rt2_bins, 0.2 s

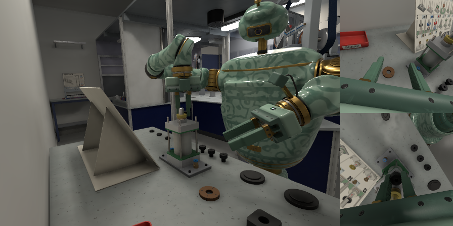R 463 -110 1014, 1 0 -100, -83 57 -1, 22. L 533 111 985, 60 -67 -44, -74 -67 0, 57. Base. Camera 893 317 1125, -64 -74 -18, -75 66 -5

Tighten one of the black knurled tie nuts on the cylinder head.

0 128 128 128 127 128 126 169 128 128 128 128 128 128 124 128 128 128
